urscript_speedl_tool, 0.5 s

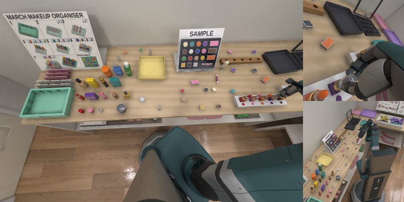R 694 514 241, 5 100 3, 82 -5 57, 13, tips 16 33 124, 22 62 125, 5 62 124. Base. Head 52 69. Camera 606, 0 93 36, 100 0 0

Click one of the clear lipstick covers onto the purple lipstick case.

speedl(in_tool([0.000, 0.000, 0.006, 0.00, 0.00, 0.00]), a=5)
rq_move(254)
set_thumb([0.000, 0.000, 0.000])
set_index([0.000, 0.000, 0.000])
set_middle([0.000, 0.000, 0.000])
set_base([0.000, 0.000, 0.000])
set_head([0.00, 0.00])
